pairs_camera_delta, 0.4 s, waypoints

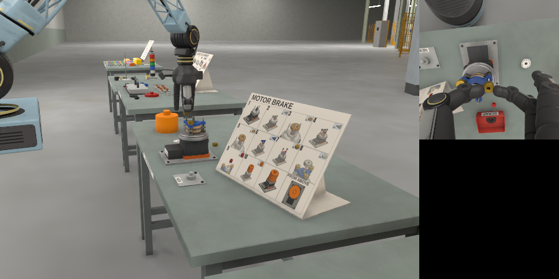R -91 -111 1431, 0 96 28, -16 -27 95, 15, tips 0 -21 158, 30 97 176, 0 17 160, -30 95 177. Base. Camera 472, 0 -96 -28

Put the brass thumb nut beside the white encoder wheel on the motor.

position x=+1 y=+19 z=+5 rotation rx=-0.1 ry=+0.1 rz=+0.0 grip=-15 thumb thumb_x=+0 thumb_y=+6 thumb_z=-3 index index_x=+0 index_y=+0 index_z=+0 middle middle_x=+0 middle_y=-9 middle_z=-5 ring ring_x=+0 ring_y=+0 ring_z=+0
